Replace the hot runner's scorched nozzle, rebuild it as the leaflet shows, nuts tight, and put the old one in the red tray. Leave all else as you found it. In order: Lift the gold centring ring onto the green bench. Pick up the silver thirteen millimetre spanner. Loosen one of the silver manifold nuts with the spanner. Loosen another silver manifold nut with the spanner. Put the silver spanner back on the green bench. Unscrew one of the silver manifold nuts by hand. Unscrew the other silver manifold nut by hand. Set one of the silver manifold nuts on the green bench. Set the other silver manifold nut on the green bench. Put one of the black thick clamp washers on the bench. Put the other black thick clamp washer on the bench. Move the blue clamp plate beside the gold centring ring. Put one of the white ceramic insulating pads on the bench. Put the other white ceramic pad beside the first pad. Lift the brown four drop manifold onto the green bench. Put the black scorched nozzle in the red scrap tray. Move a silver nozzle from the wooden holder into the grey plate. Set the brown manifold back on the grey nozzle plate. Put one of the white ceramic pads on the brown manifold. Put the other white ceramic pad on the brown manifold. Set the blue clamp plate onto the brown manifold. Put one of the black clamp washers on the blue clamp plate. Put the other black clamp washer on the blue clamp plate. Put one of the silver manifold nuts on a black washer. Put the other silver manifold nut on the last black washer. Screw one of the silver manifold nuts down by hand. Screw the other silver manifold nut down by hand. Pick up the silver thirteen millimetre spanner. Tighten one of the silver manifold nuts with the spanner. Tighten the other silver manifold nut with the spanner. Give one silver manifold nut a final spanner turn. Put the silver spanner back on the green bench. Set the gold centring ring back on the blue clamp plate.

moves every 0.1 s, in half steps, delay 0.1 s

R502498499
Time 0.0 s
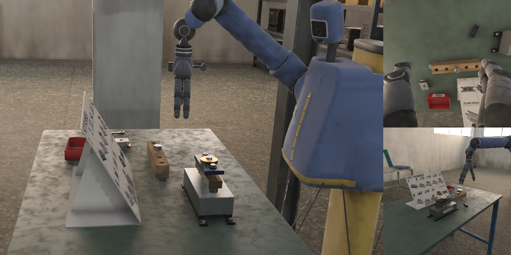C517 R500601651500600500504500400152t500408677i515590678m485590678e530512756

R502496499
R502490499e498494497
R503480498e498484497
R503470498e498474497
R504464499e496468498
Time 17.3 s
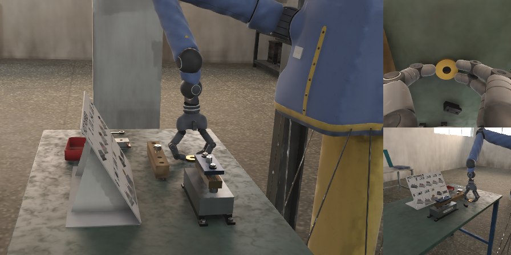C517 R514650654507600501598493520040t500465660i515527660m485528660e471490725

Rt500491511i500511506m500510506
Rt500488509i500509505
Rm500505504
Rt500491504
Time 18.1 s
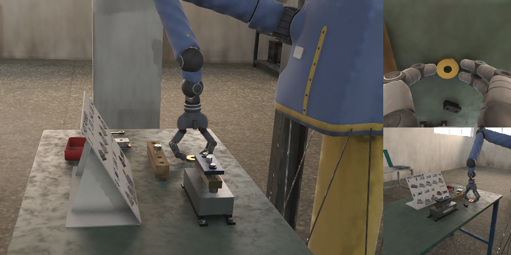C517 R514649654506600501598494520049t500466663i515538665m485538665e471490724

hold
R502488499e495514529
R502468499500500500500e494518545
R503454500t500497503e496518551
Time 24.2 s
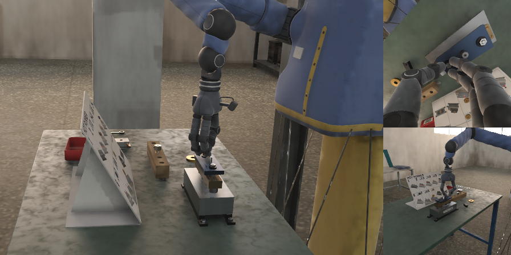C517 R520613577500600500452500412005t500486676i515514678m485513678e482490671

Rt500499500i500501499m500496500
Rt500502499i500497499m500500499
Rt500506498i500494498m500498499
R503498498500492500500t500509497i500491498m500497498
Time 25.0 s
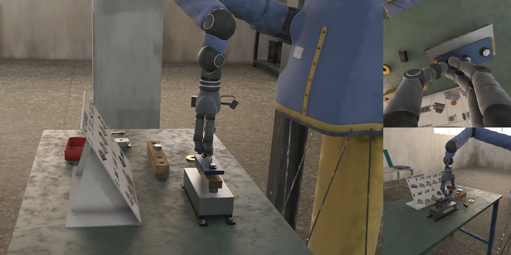C517 R520613577501600500486500401000t500489676i515512678m485506675e483487671

R499500498501398502500t500507497m500499500
R499500498500398500500e518466491
R498500497500396500500t500501500i500496499m500501501
R498500497498394501500t500501500m500502501
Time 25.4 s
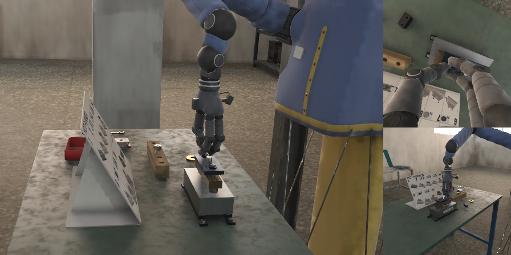C517 R520613577501600500556500417000t500492675i515511678m485505676e487480669

R499500496498396501500e521466492
R502500496500394500500
R504500495501394502500t500502499m500501501
R503500498500394503500i500495498m500500501e526464485
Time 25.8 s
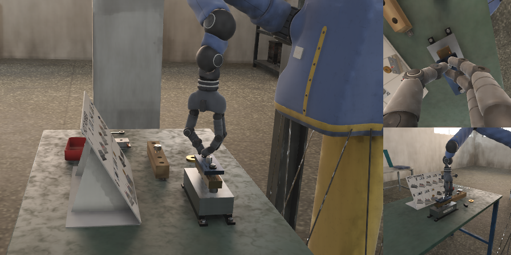C517 R519613576501600500598499478000t500491675i515511679m485506676e492472667

R503500498498396501500t500503499
R505500496500396500500e529466485
R506500498500396500500
R504500499501396502500e534466482
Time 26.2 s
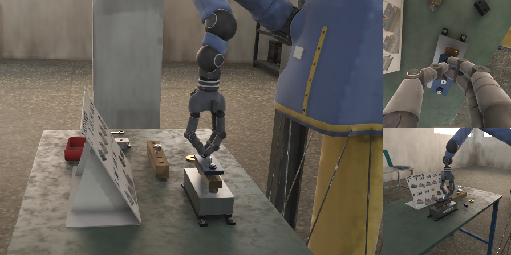C517 R519612575500600500586500551000t500491675i515510678m485504676e497464665

R504502499501396502500
R504502499500398500500e534468479
R504500502500396500500
R504502502500392500500i500498499
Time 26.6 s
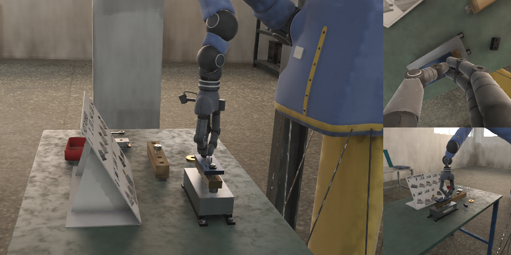C517 R520612575500600500528500596000t500492675i515507677m485505676e505457661

R504502502501392502500t500503499m500500501e540472477
R504502502501392502500t500504499i500497499m500499500
R504502502500392500500e546470475
R504502502500392500500t500505498i500496499m500498499
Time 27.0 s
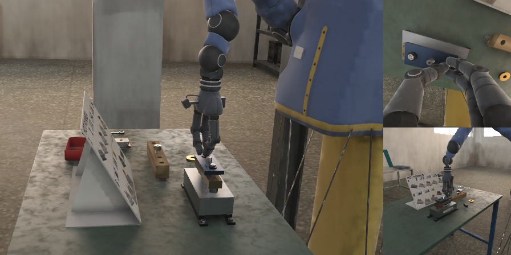C517 R520612575500600500452500588000t500493675i515506677m485505677e514449656

R504502505501390502500t500505498
R502504506501390502500
R502504506500390500500e548480474
R501504504500390500500m500497499
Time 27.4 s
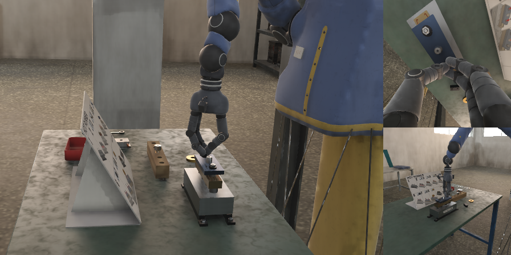C517 R521612575500600500404500527000t500494674i515506677m485505676e524443652

R502504506501396502500m500497499
R502504503501432502500t500501500i500500499m500500499
R501504504500470500500t500493502i500507501m500507501e495506496
Rt500487502i500511501m500512501
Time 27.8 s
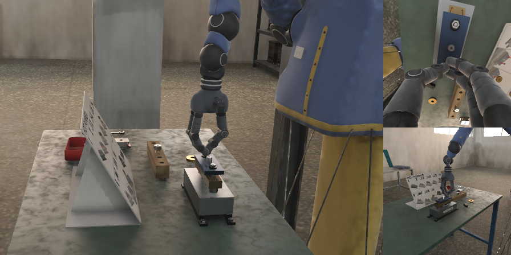C517 R521612576500600500405500468000t500494674i515507677m485506676e534438647

Rt500485503i500511501m500512502
Rt500485504
R504498499t500491502
Rt500499500i500501500m500501500
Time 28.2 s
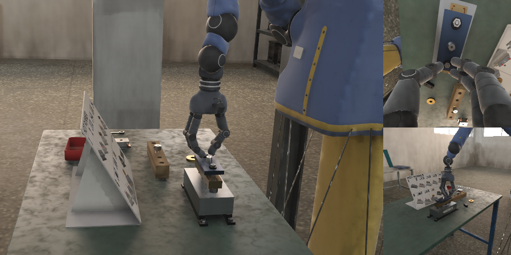C517 R520613576500600500406500467017t500479677i515518678m485518678e532439648

hold
Rt500503499
hold
hold
R503478500e480502517
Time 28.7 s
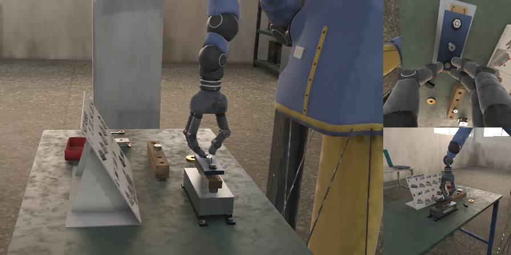C517 R520613576500600500406500467016t500480676i515519678m485518678e532439648

R504458499501506502500e462500539
R504454495500530500500e450508543
R504462492500560500500
R504476489502586499500
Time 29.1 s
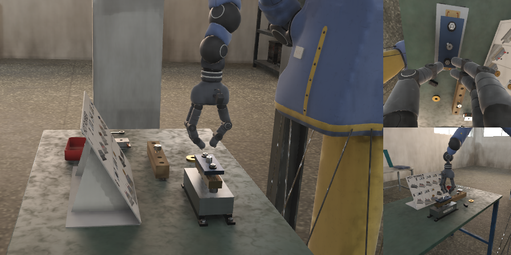C517 R521605575500600499402500481016t500480676i515519678m485518678e526439655

R506486485502600499500
R506492485500606500500
R505494486500606500500e460534507
R506494488500604500500e465534504
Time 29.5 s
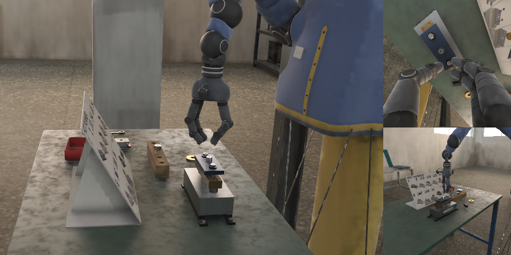C517 R521603573500600500414500551016t500480676i515519678m485518678e517443659

R506496488500602500500e464538502
R508498487500602500500e461544502
R505498486500604500500e463544501
R505500486500604500500e466544498
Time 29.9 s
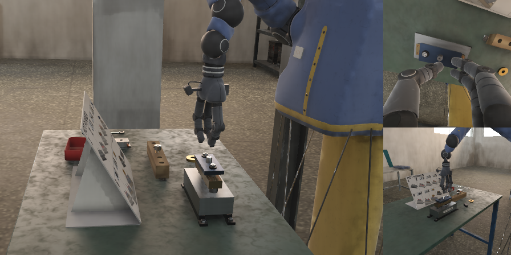C517 R522602570500600500472500596016t500480676i515519678m485518678e510450661

R505500486500602500500e470544497
R508500487500604500500e469548496
R508500487500602500500e471546495
R505500486500604500500e472546493
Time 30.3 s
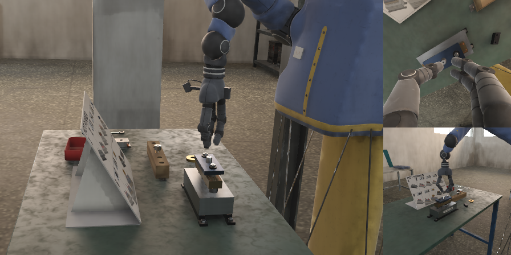C517 R522602567501600500545500589016t500480676i515519678m485518678e503459662

R505502486500604500500e476548491
R506502485500604500500e477548492
R506502485500604500500e480548490
R505502486500602500500e480548490
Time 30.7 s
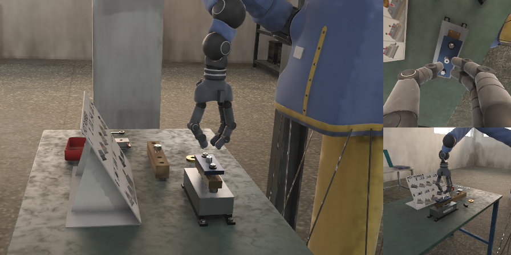C517 R523603565500600499594500534016t500480676i515519678m485518678e497468661

R505502486500602500500e482548489
R505502486502604499500e483548488
R506504485502602499500e485548486
R506504485500602500500e486546488
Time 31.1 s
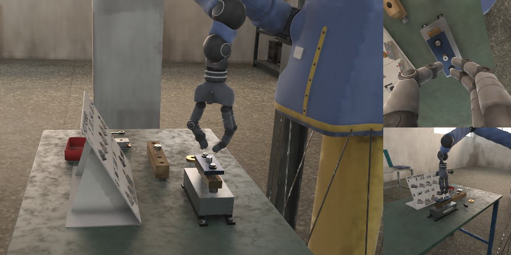C517 R523603562501600500592499460016t500480676i515519678m485518678e493477660

R508504487501604502500e487544490
R508502487500604500500e489544488
R506504485500604500500e490544487
R505506486500602500500e492542489
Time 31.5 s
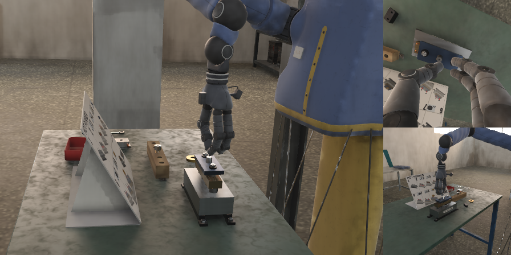C517 R524604559501600500539500408016t500480676i515519678m485518678e491486658

R506504485500604500500
R506504485500602500500
R505504486501584502500e507512482
R505506486501560502500e520472483
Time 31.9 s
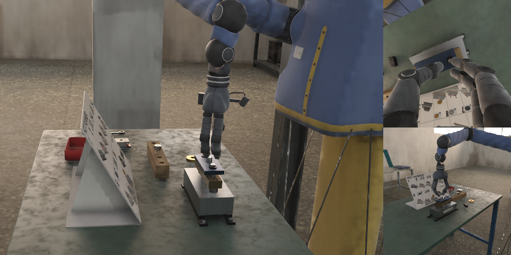C517 R524606556501600500467500405016t500480676i515519678m485518678e489495655

R506500491498532501500e519466488
hold
R503498500500502500500
R500498500
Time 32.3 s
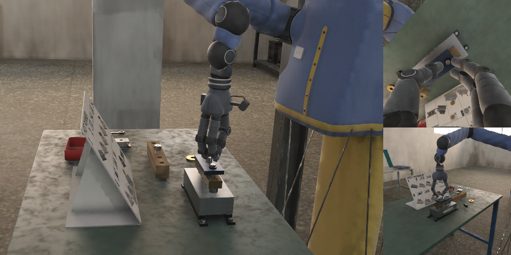C517 R525607554500600500449500414016t500480676i515519678m485518678e492490653

hold
hold
R503506500
R503518500
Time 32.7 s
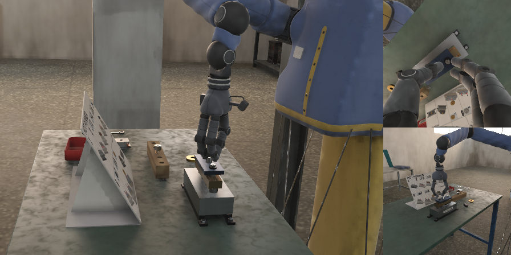C517 R525607554500600500449500414016t500480676i515519678m485518678e492490653

R503528500
R503528500t500502500i500498500m500497500
R501516502t500504500i500495500m500495500
Rt500504500m500495500
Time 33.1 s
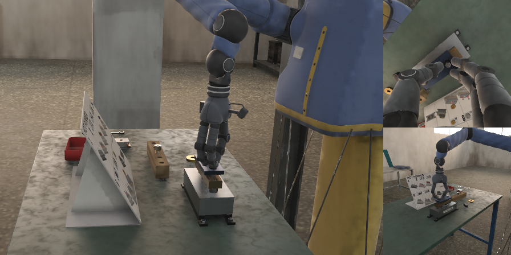C517 R525612554500600500449500414014t500481676i515518678m485517678e492493652

R503498500t500504500i500495500m500495500
Rt500504500i500495500m500495500
Rt500504500i500495500m500495500
Rt500504500i500500499m500495500
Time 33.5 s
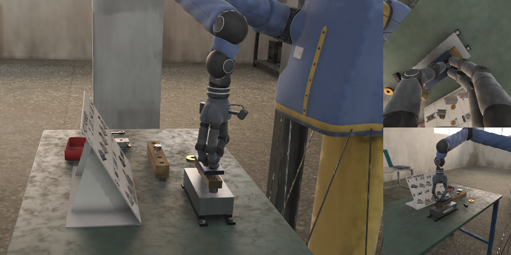C517 R525613554500600500449500414004t500486676i515513679m485511678e491494652

Rt500501500i500498499m500499500
R503498500500496500500t500503498i500495498m500498498
R500498500500466500500t500506497i500493498m500497498e504488499
R500500500500426500500t500508497i500492497m500496498
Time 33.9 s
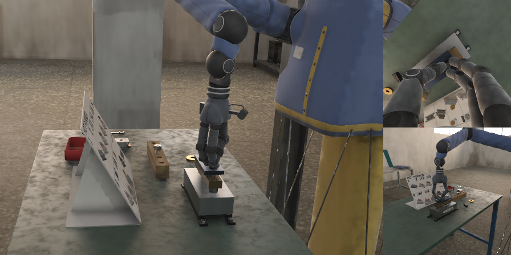C517 R525612554500600500450500414001t500487677i515513678m485508678e491494652

R500498500500404500500t500505498i500494498m500498499e515464496
R499498498500398500500i500494498
R497498500498396501500t500505498i500493497m500499499e519462496
R497498500500394500500
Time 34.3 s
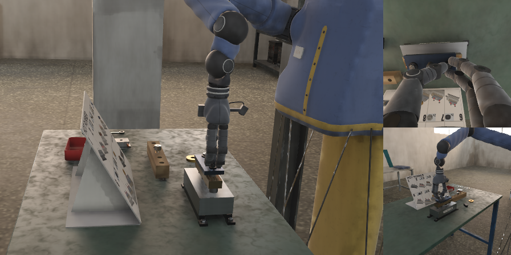C517 R524613554500600500518500402000t500490675i515512679m485505676e494487651

R499498498500396500500t500503499i500494498m500499500e526460491
R498498497500398500500t500501500m500500501
R499500498500396503500i500496499
R500500500500396503500i500495498e530460487
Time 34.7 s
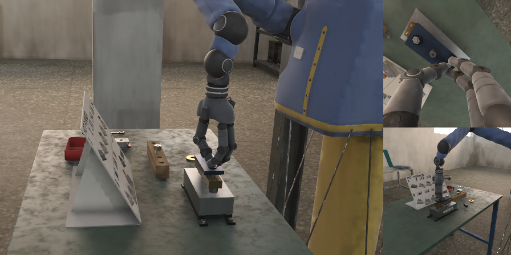C517 R524612554501600500581500441000t500491675i515511678m485506677e499478650

R500498497500396500500i500495498
R502498496500394500500e536458485
R503500498500392500500t500503499i500494498m500499500
R503498498498390501500t500502499m500500501
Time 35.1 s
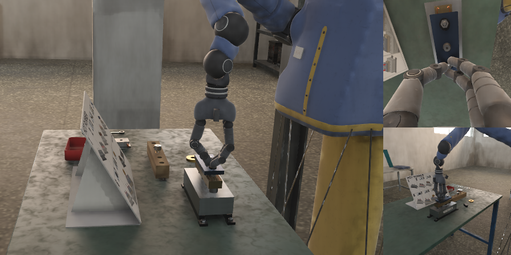C517 R524613554501600500600499503000t500491675i515510678m485505676e506469647

R503500498500390500500e544462482
R504500499500392500500m500501500
R504500499500392500500t500503499m500501500
R504500502498390501500t500502500e547466479
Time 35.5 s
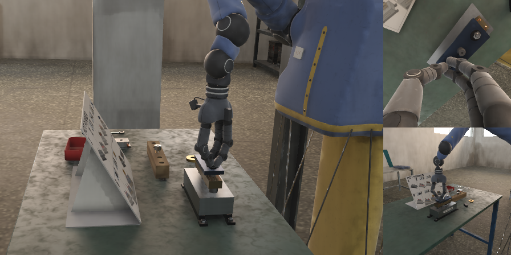C517 R524612553500600500560499580000t500491675i515507677m485503676e516460644

R504500502498390501500m500501501
R504500502500390500500
R504500502501396502500e538484481
R502500503501402502500t500503499e522492489
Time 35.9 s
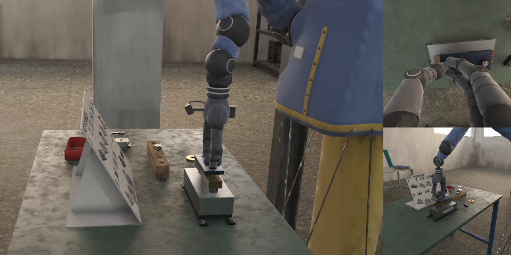C517 R524612553500600500495500600000t500491675i515506677m485503676e526452640

R502502503500410500500e496504498
R502502503500414500500e499502498
R504502505500414500500t500503499i500498500m500499500e497504500
R504502505500414500500t500504499i500498499e499504498
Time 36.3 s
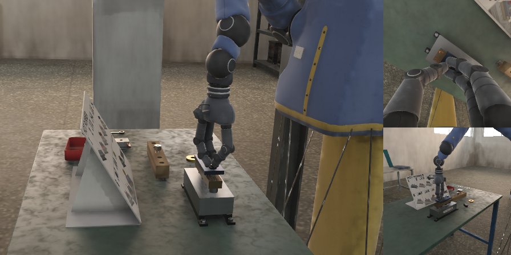C517 R525612553500600500427500568000t500491675i515506677m485503676e529451639

R501502504500414500500t500504498i500497499m500498499e490508500
R501502504501414502500t500505498i500497499m500497499e492508499
R501502504501414502500t500505498i500496499e492510499
R502502503501414502500t500505498e502504496
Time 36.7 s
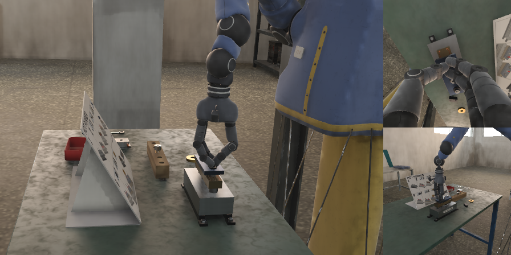C517 R525612553500600500402500519000t500492675i515505677m485504677e529450639

R502502503500426500500i500497499e490510500
R502502503500460500500t500499500i500503500m500503500e478516504
R501502504500488500500t500491502i500510501m500511501e476518505
Rt500487502i500513501m500514501
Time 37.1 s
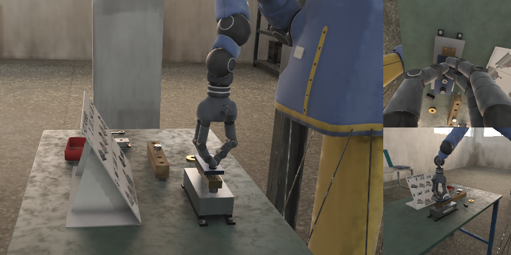C517 R525612554500600500405500470000t500493674i515507677m485506677e527451640

Rt500486503i500510501
Rt500490502
Rt500497500
R502494499t500501500
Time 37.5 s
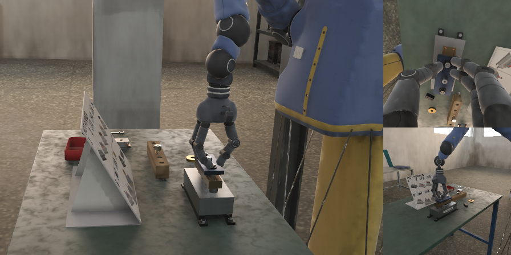C517 R525612554500600500405500470017t500478677i515518678m485518678e526452640

R502486499e488506507
R503476500e481506512
R503474500e481504514
R501476502e486504511
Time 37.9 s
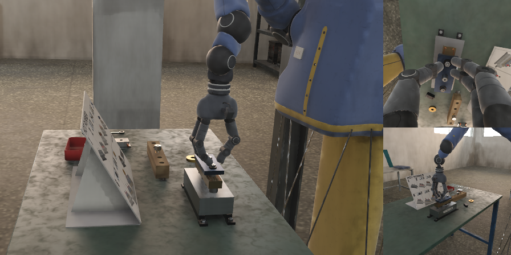C517 R525609554500600500404500470016t500480677i515518678m485519678e524452642

Re491506504
hold
hold
hold
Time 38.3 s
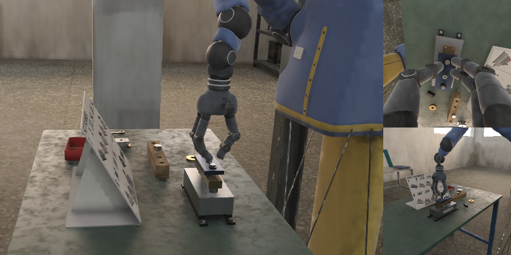C517 R525607554500600500404500470016t500480677i515518678m485519678e522452644

R503498500
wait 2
R501500502
Rt500493503i500507503m500507503
Rt500476506i500528506m500528506
Rt500447505i500547505m500550505
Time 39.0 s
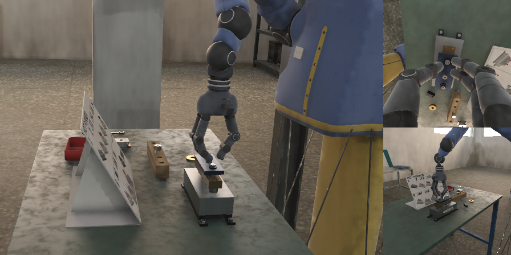C517 R525608554500600500404500470019t500479678i515520679m485520679e522452644

Rt500439498i500558498m500553499
Rt500454493i500545494m500545494
Ri500527494m500526494
Ri500511496
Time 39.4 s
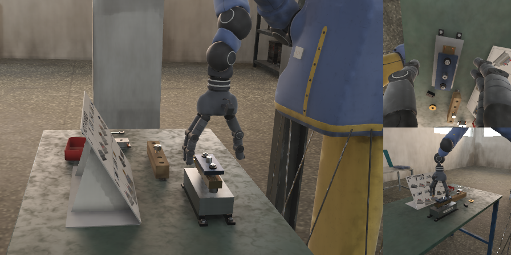C517 R525608554500600500404500470141t500416680i515580682m485578682e522452644

hold
Rt500502499i500499499m500499499
R494498515500502500500t500510500i500490500m500490500e477510512
R481500534500504500500t500512500i500488500m500489500e451518532
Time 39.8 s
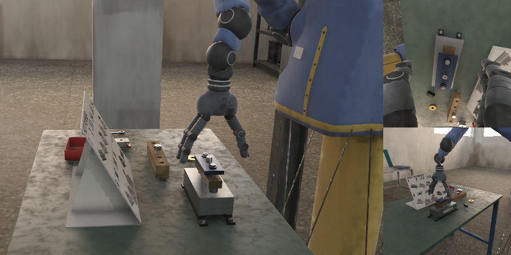C517 R525608554500600500404500470152t500409677i515590678m485590679e522452644

R460502563498516501500t500511500i500489500m500490500e437516555
R444504588500528503500t500508499i500489499m500490499e434508572
R434504605500534503500t500506499i500489499m500490499e437500585
R433506611501536502500t500505500i500489500m500490500e441500587
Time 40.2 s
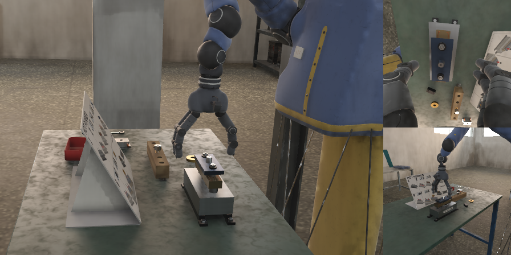C517 R519608563499600499402499478131t500422677i515576678m485577679e511453655

R433508611501536502500t500506500i500487500m500488500e446502588
R431508607501534502500t500507500i500487500m500488500e449504589
R431508605501534502500t500508500i500488500m500489500e455504589
R431510607501534502500t500509500i500488499m500488500e459504589
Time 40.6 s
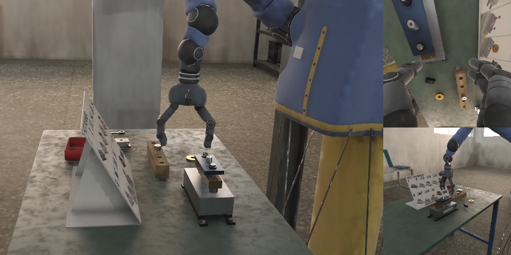C517 R503610589498600499400498507106t500431677i515558678m485560678e500453675

R434510608501532502500t500509500i500488494m500488498
R432508606501532502500t500509500i500488489m500488493
R432510606502534503500t500509500i500486484m500488487
R431512607504534502500t500509500i500488488m500488485e474512585
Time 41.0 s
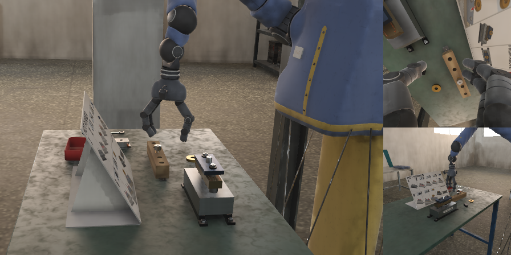C517 R488613612497600500405498531079t500442677i515542672m485545675e492453696

R432512606503532500500t500511494i500489494m500489489e478512584
R432512606501532502500t500512489i500491498m500490494e479514588
R431512607502532503500t500512485i500494499m500491498e480518590
R432512606502532503500t500512488i500495500m500495500e484520585
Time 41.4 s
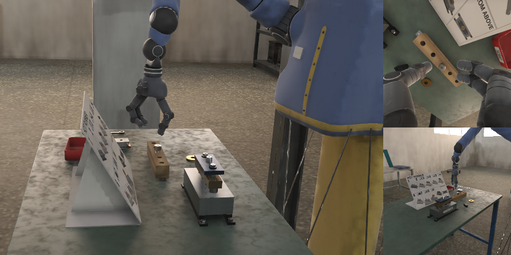C517 R475616632497600501414497550054t500454673i515529660m485532661e487456716

R431514607502532503500t500510493i500495500m500495500e486522584
R432516606502532503500t500507497m500495500e488522580
R434518605502532503500t500505499e485536586
R434518605503530500500t500505500e484548595
